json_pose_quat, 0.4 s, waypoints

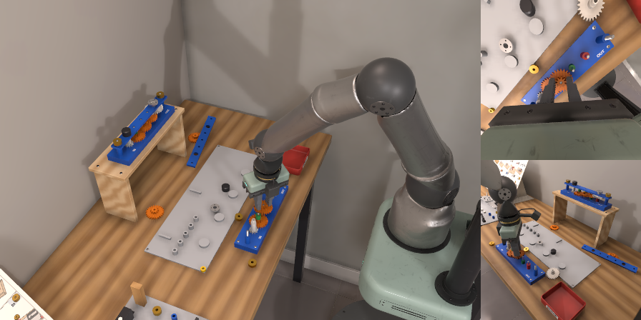R 430 65 53, 8 -6 -100, -65 -76 0, 22. Camera 122 903 1025, 30 -67 -67, -92 -39 -2
{"arm": {"position": [0.430, 0.065, 0.053], "rotation": [0.016, 0.936, -0.347, 0.047], "gripper": 0.022}}

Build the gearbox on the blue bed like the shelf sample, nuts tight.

{"arm": {"position": [0.430, 0.065, 0.043], "rotation": [0.015, 0.936, -0.348, 0.047], "gripper": 0.000}}
